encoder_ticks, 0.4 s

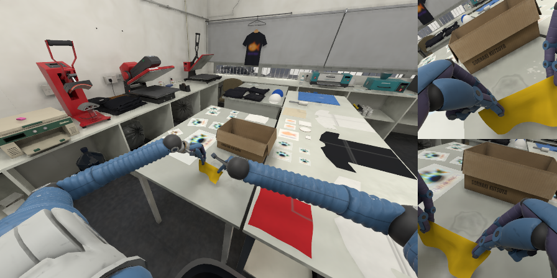R joints 71 15 -89 114 -155 76 -61, 576 261 102, 5 55 -83, 100 -9 1, 0, tips 12 31 144, 15 45 143, 6 36 78, -10 35 58. L joints 3 64 -6 128 51 -56 43, 585 373 102, 15 -31 -94, -99 3 -17, 0, tips 17 -33 144, 15 -49 143, 6 -33 76, -9 -32 68. Torso joints 420. Camera 78 49 648, 73 41 -54, 49 -87 0
2857,2213,1038,3342,289,2910,1356,0,12,31,144,15,45,143,6,36,78,-10,35,58,2088,2771,1975,3505,2633,1408,2540,0,17,-33,144,15,-49,143,6,-33,76,-9,-32,68,420

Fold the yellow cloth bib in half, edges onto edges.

2858,2212,1055,3268,413,2870,1302,0,17,65,138,22,14,124,7,35,75,-10,35,58,2248,2731,1851,3405,2733,1281,2483,0,15,-37,144,15,-45,142,6,-34,78,-9,-32,68,420
